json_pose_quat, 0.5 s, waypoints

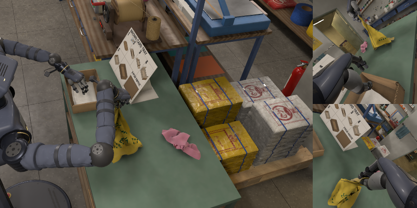R 559 -85 1120, 0 0 -100, 94 34 0, 0, tips 15 41 125, 27 49 125, 5 48 124, -10 43 56, -22 42 51. L 468 216 982, 21 -30 -93, -53 76 -37, 40, tips 15 -20 125, 24 -74 126, 6 -74 126, -10 -40 66, -21 -39 60. Base. Camera 70 -1060 2270, 41 56 -72, 86 -49 11
{"right": {"position": [0.559, -0.085, 1.120], "rotation": [0.000, -0.576, -0.818, 0.000], "gripper": 0.000, "thumb": [0.015, 0.041, 0.125], "index": [0.027, 0.049, 0.125], "middle": [0.005, 0.048, 0.124], "ring": [-0.010, 0.043, 0.056], "little": [-0.022, 0.042, 0.051]}, "left": {"position": [0.468, 0.216, 0.982], "rotation": [0.058, -0.295, 0.937, -0.180], "gripper": 0.040, "thumb": [0.015, -0.020, 0.125], "index": [0.024, -0.074, 0.126], "middle": [0.006, -0.074, 0.126], "ring": [-0.010, -0.040, 0.066], "little": [-0.021, -0.039, 0.060]}, "base": [0.000, 0.000, 0.000]}

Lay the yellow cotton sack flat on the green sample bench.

{"right": {"rotation": [0.001, -0.576, -0.818, 0.000], "thumb": [0.018, 0.066, 0.114], "index": [0.020, 0.037, 0.120], "middle": [0.006, 0.040, 0.119], "ring": [-0.010, 0.043, 0.055], "little": [-0.021, 0.041, 0.052]}, "left": {"middle": [0.006, -0.074, 0.125]}, "base": [0.000, 0.000, -0.050]}
